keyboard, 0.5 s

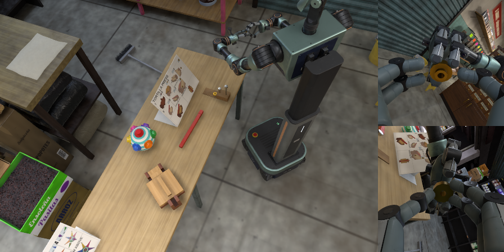R 251 1566 1531, -91 -1 -42, -16 -92 35, 18, tips 0 -17 144, 12 20 147, -12 18 146. L 244 1562 1529, 91 0 42, 32 -65 -69, 41, tips 0 30 129, 12 -28 130, -12 -28 131. Base. Camera 1845, -10 88 46, 99 11 0

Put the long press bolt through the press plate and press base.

R> x15 L> a25 f1 s12
